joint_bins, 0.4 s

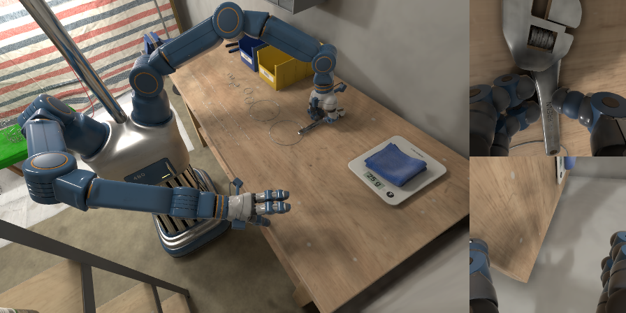R joints -6 82 40 65 132 3 161, 633 289 87, 48 82 -32, 16 28 95, 115, tips 0 -71 116, 15 71 117, -15 70 117. L joints 69 46 29 60 -29 56 138, 401 668 18, 20 0 -98, 98 0 20, 12, tips 0 15 108, 15 -21 109, -15 -18 110. Torso joints 166. Camera 825 170 642, -58 18 -80, 47 87 -14

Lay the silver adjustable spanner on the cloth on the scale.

128 127 127 129 128 129 128 255 128 128 128 128 128 128 128 128 128 128 126 128 128 129 130 128 0 128 127 127 128 130 127 128 130 127 128
